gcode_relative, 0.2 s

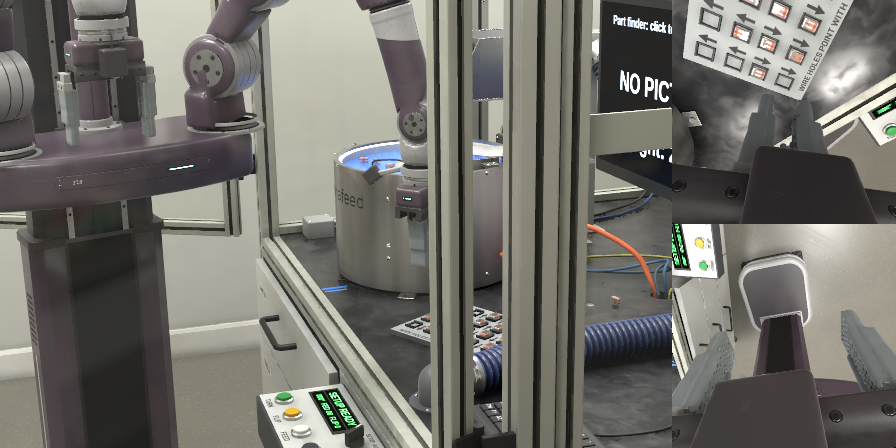R 337 -93 402, 0 0 -100, 0 -100 0, 94. L 331 408 134, 0 1 -100, 44 -90 0, 18. Base. Camera 1789 -535 673, -85 46 -27, 48 88 -4

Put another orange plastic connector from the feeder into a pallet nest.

T2 G91 G1 X-5.9 Y3.0 Z20.7 A0.0 B-0.1 C7.7 S18.5
